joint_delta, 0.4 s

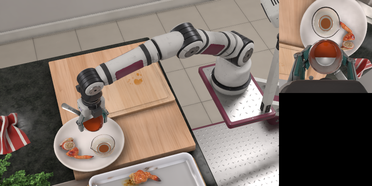R joints -29 48 -24 54 8 80 -96, 927 177 140, 5 -15 -99, 95 31 0, 77. Torso joints 381. Camera 1022 1237 1445, -17 -65 -74, -96 28 -3

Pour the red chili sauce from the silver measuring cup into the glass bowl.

R433523460486429505556483
